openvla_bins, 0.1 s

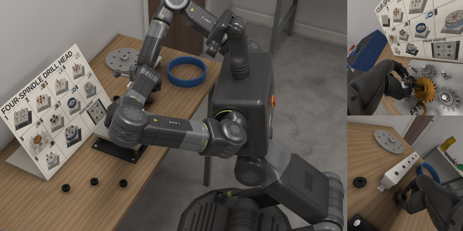R -104 -74 2075, 0 73 68, 24 -66 71, 10, tips 15 30 124, 15 66 125, 7 44 64, -10 42 57, -21 40 52. L -190 34 1847, 0 74 68, 94 -24 25, 32, tips 15 -23 125, 23 -70 126, 6 -70 125, -10 -40 66, -21 -39 59. Camera 1391, 0 -73 -68

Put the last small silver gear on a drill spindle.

128 128 128 128 128 128 0 128 128 128 128 128 128 128 129 128 128 128 128 128 129 127 127 126 126 128 128 128 85 128 128 128 128 128 128 128 128 128 128 128 128 128 128 128
